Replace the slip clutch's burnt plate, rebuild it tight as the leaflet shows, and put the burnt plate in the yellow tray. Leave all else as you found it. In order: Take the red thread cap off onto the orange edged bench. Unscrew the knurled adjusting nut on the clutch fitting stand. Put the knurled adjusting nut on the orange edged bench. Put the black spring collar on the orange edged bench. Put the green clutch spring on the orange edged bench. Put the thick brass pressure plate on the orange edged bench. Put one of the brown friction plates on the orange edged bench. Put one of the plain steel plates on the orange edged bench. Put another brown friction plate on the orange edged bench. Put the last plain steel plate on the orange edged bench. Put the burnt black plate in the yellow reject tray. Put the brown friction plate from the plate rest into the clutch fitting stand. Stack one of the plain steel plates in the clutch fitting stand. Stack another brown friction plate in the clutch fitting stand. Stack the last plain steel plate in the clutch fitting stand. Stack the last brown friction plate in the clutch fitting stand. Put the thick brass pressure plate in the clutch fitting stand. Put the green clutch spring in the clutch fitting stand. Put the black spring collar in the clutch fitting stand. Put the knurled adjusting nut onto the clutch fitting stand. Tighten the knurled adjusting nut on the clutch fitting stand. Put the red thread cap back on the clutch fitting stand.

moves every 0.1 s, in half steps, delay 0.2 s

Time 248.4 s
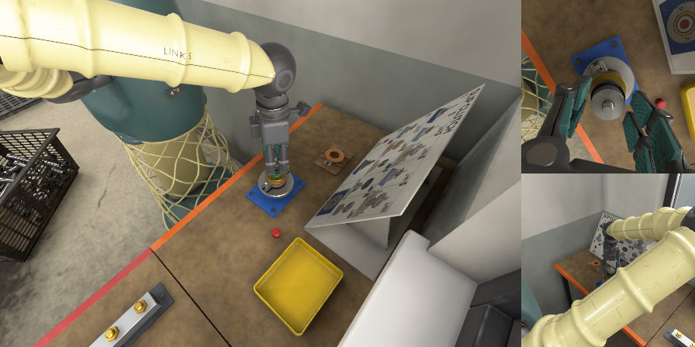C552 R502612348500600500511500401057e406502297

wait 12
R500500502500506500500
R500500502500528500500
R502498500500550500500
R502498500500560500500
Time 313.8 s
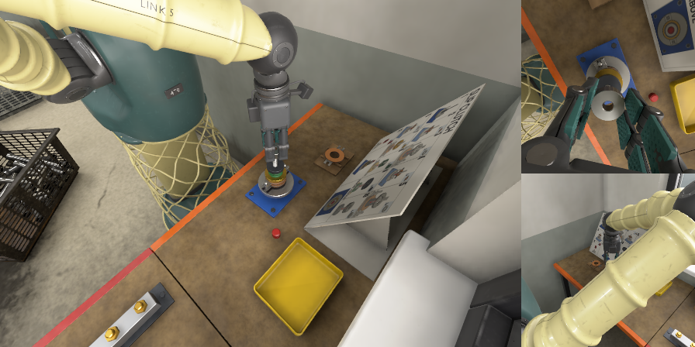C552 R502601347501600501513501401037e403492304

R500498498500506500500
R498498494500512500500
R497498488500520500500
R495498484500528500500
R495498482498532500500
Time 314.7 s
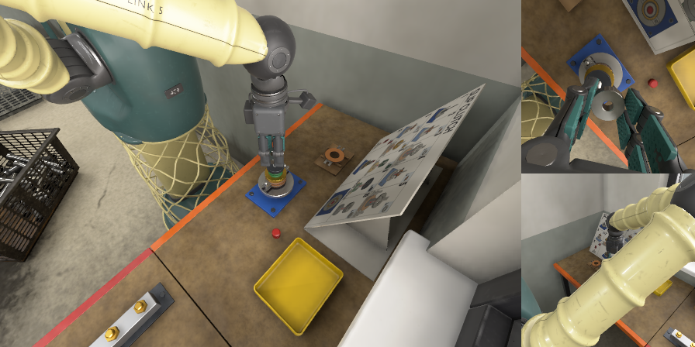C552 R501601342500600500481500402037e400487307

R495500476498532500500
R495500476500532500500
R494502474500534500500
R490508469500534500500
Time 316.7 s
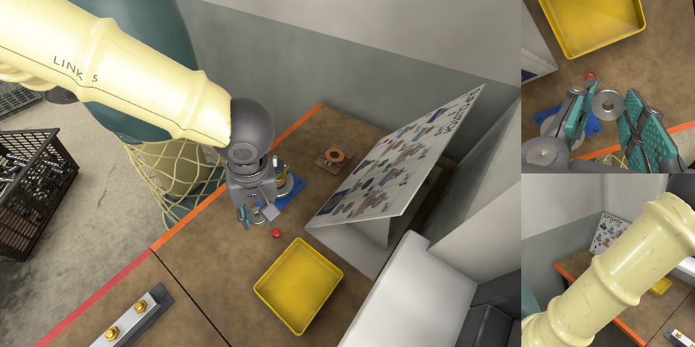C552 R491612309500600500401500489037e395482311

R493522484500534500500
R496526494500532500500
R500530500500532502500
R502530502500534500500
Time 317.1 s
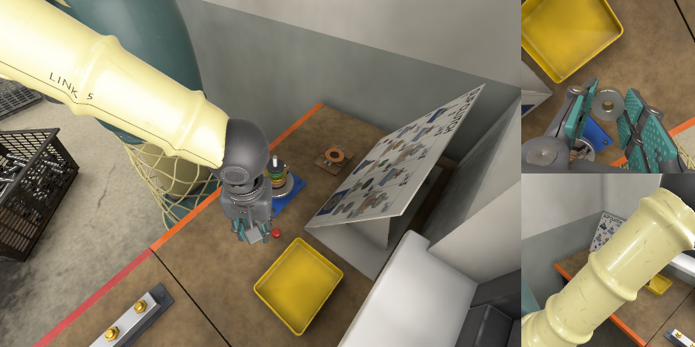C552 R490617303501600500401501515037e398481313

R502528502500534500500
R500530502500534500500
R500530502500532500500
R500530498498532500500
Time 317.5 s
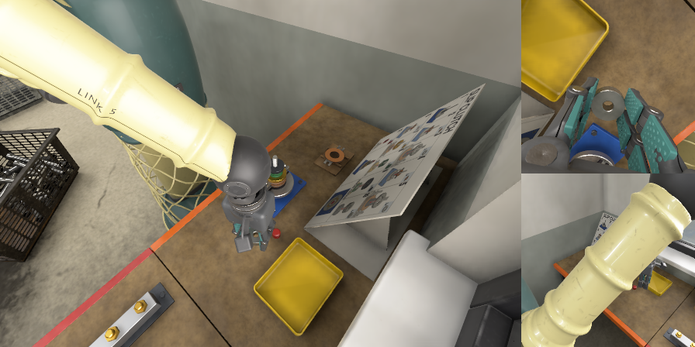C552 R490624303500600500410500543037e407481317

R500530498498532500500
R500532498500524500500
R498534498500516500500
R498534500500508500500
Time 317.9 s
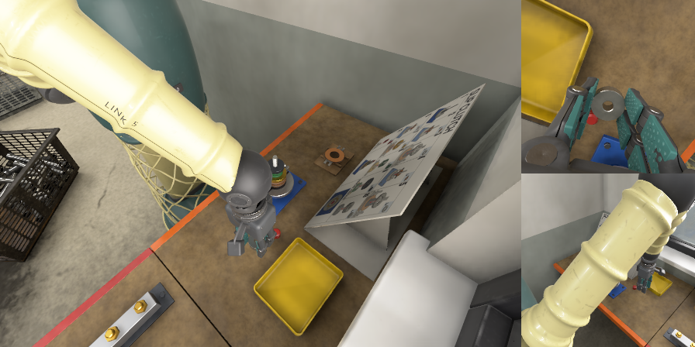C552 R490631303500600499421500562037e413481319

R498532502
R500524502
R500516502
hold
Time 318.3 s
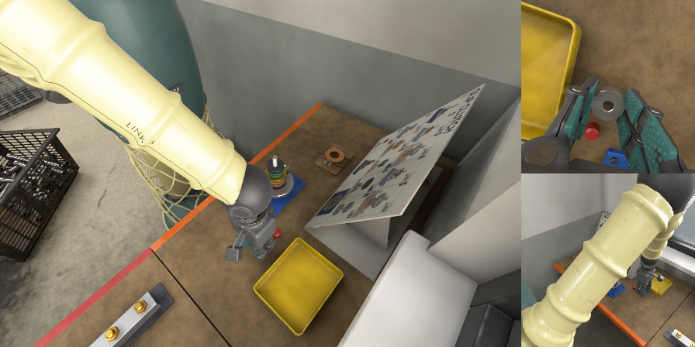C552 R489639303500600500426500568037e419485319

R502500502
hold
hold
R500500500
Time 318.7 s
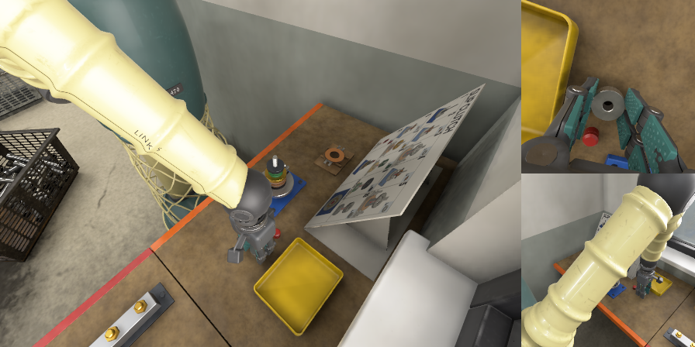C552 R489641303500600500426500567037e420486319

hold
R498502502500502500500
hold
R500502502
hold
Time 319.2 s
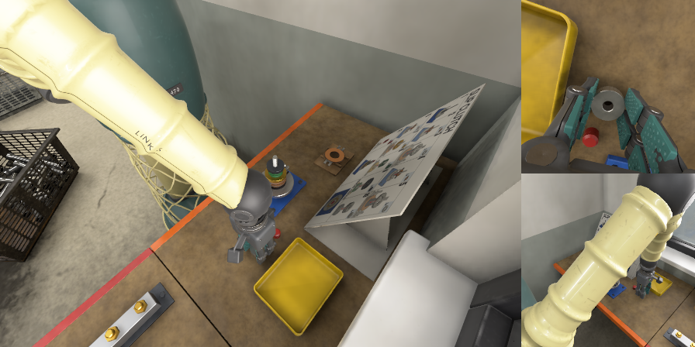C552 R489641303500600500427500568037e420486319

hold
R502500500
R502502500
hold
R500502500
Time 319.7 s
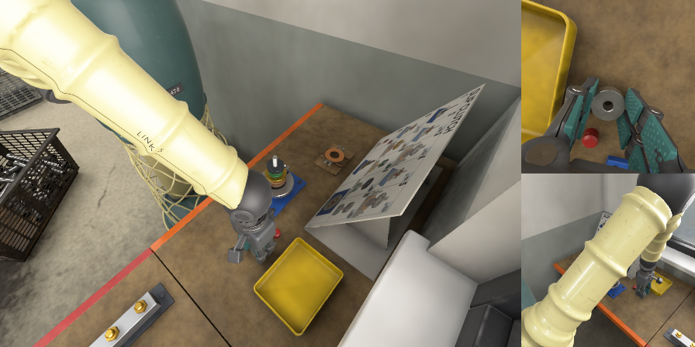C552 R490642303500600500427500568037e421487319

hold
hold
R502500500
hold
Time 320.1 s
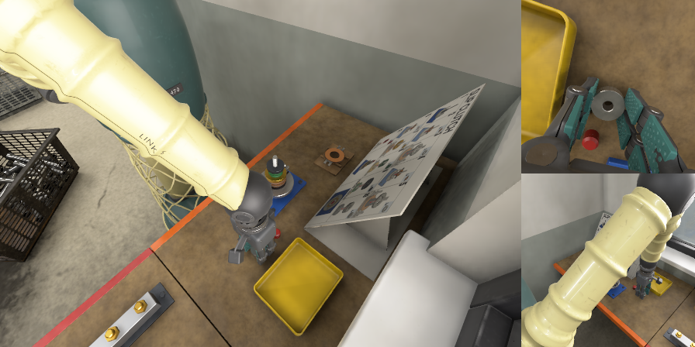C552 R490642303500600500427500568037e421487318

R500498500
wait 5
R500500502500500500515
hold
hold
hold
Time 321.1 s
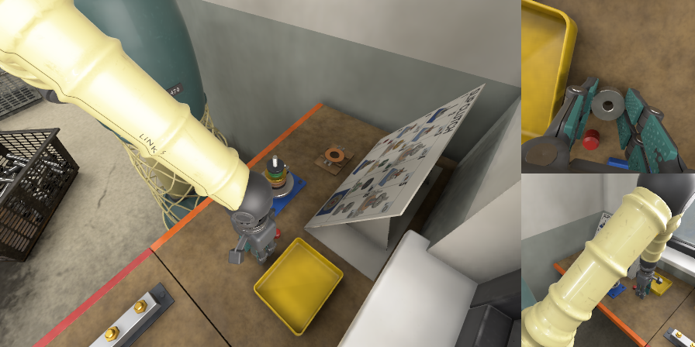C552 R490642303500600500427500568042e421487318

hold
hold
hold
R500496500
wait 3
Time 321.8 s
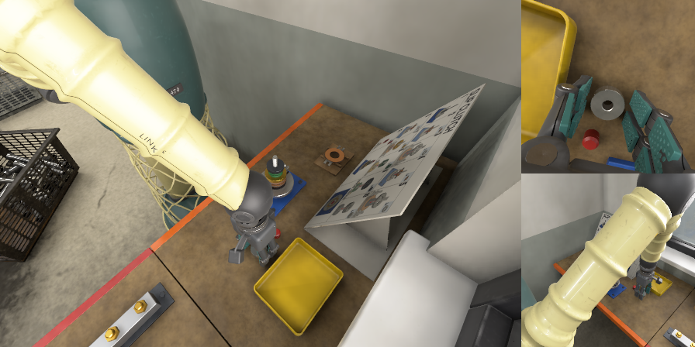C552 R490642303500600500427500568052e421487318

R500490500
R500480500
R500468500
R500458500
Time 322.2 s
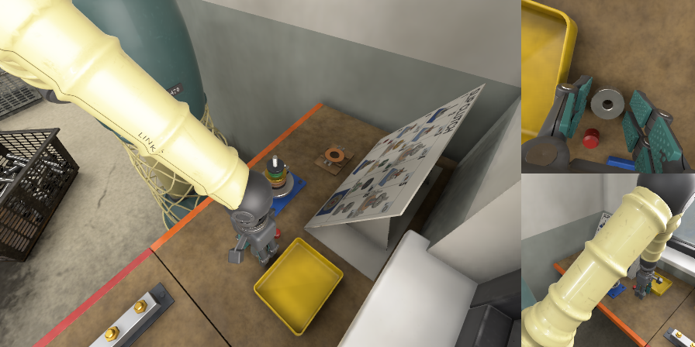C552 R490641303500600500427500568052e420486319

R502450502
R506446508500498500504
R507444524
R508444541
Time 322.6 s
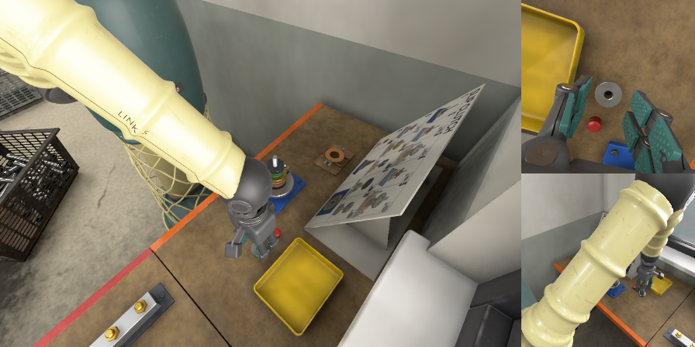C552 R490631303500600500427500568052e414480321

R511446553
R514448561
R516446563
R516446563502500500504
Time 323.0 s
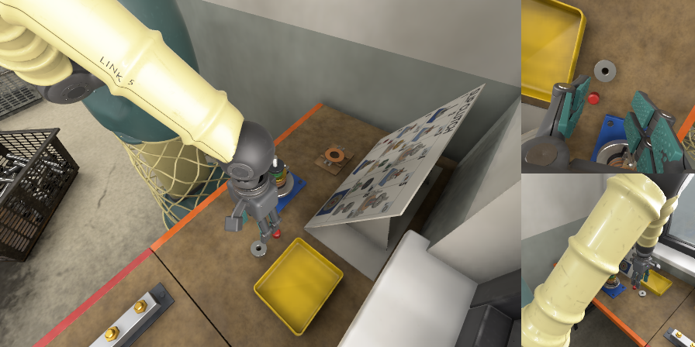C552 R492620311500600499426500567056e411474327

R518448565
R520452563
R522462565
R520474567
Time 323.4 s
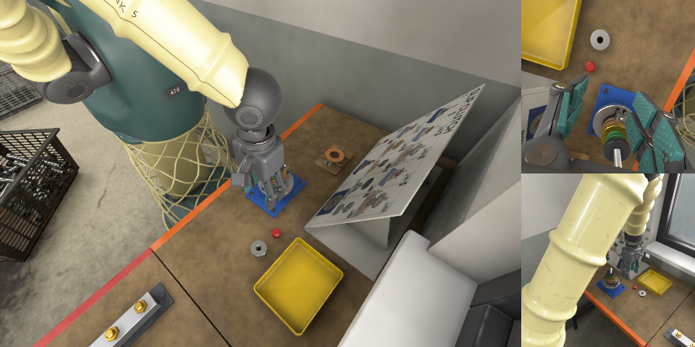C552 R496607327500600500426500567060e409466339

R518486567
R514496565
R511506553
R506516534
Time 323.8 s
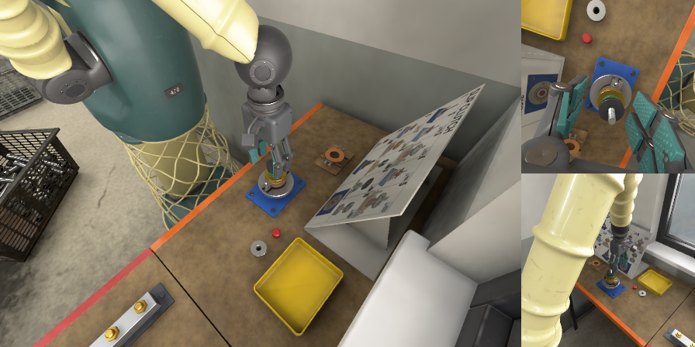C552 R500602340500600500426500567060e411463346

R503526516
R502532504
R502526500
R500516500
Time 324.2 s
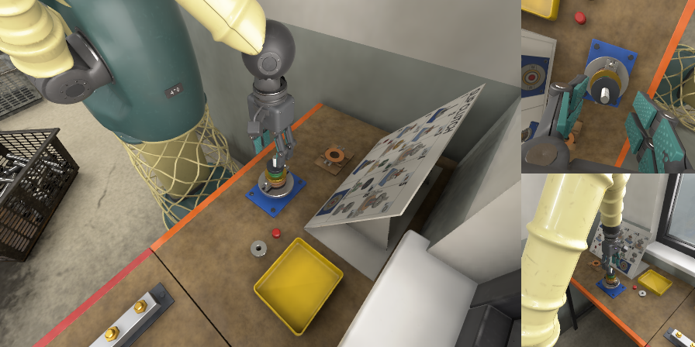C552 R501606348500600500426500567060e417464350

R500506502
hold
R500500500
hold
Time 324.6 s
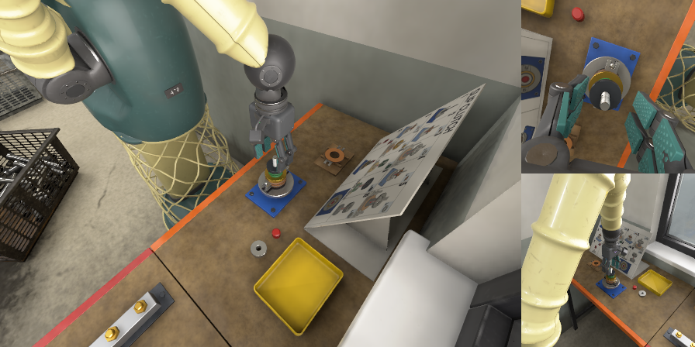C552 R502609348500600500426500567060e418465349

hold
R502504500
R504508498500502500503
R504512496500502500503
R504516496500500500494
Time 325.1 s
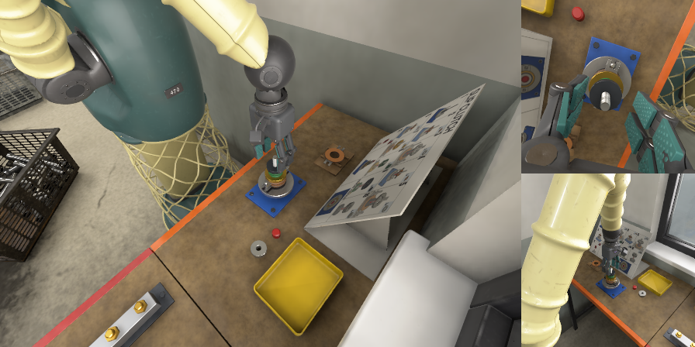C552 R502610348500600500427500568062e419465349

R502518496
R500516498
R500512500
R502508500
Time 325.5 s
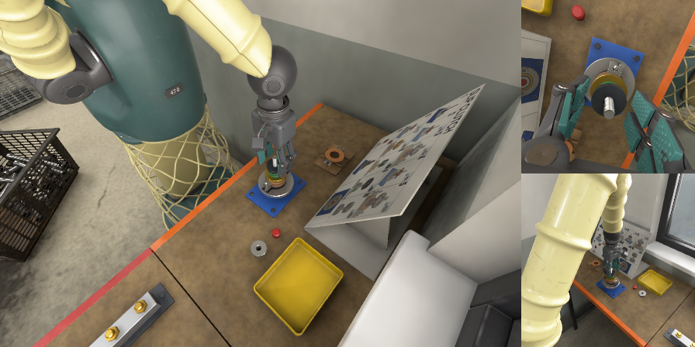C552 R502614347500600500427500568056e422467348

hold
hold
hold
R498500502500502500481
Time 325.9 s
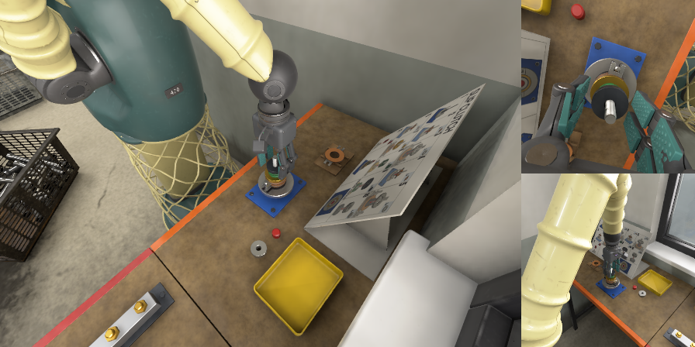C552 R503615347500600500427500568056e423468348

hold
hold
R502500498
hold
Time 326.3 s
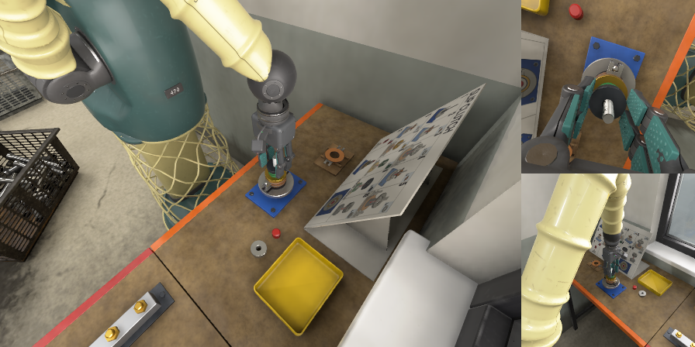C552 R502615347500600500427500568043e423468348

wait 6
R502498500
R502496502
R502494502
R502490500
R502488500
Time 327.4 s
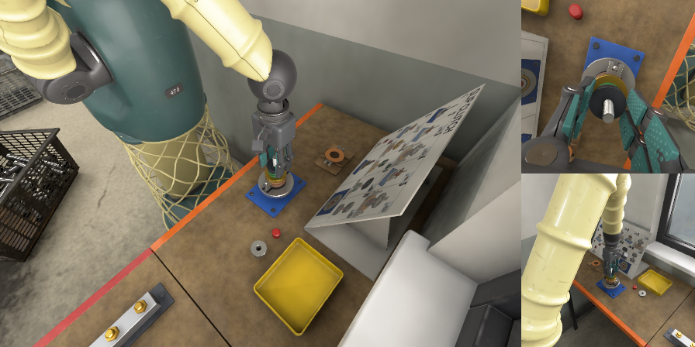C552 R502615347500600500427500568043e422467349

R502488500
R502488500
R502486500
R500486500
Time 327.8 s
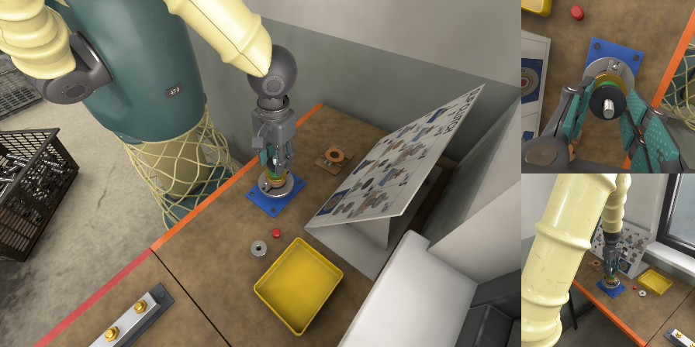C552 R502613347500600500427500568043e421467349

R500486500
R502488502
R502490502
R502488502
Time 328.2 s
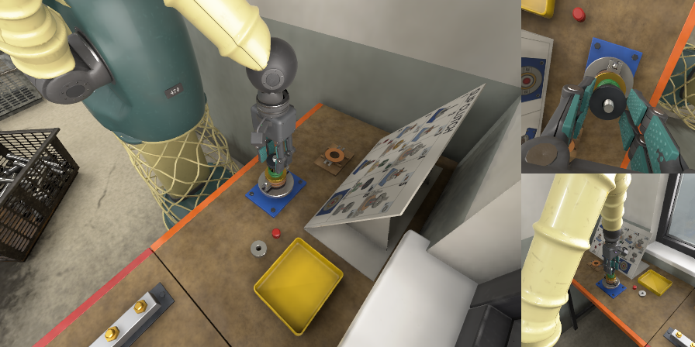C552 R502610348500600500427500568043e419465349

R502488502
R502488502
R502488502
R502488500
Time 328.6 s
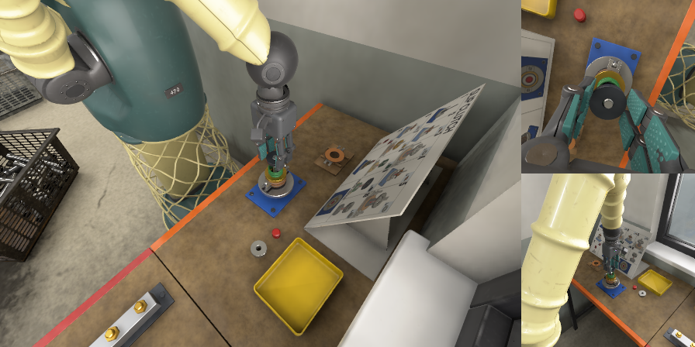C552 R503608348500600500427500568043e418465350

R502486500
R502486500
R502488500
R500492500
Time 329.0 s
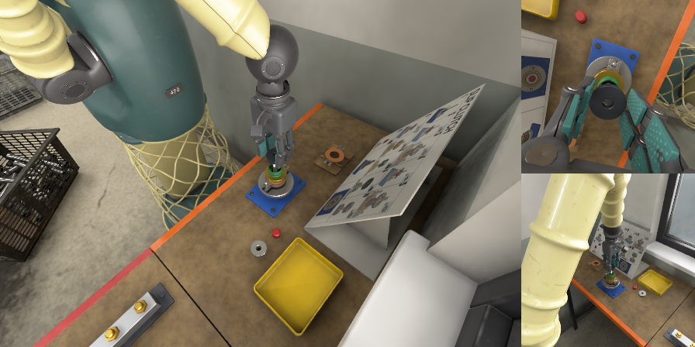C552 R503605347500600500427500568043e417464350

hold
R498498500
hold
R500498502
hold
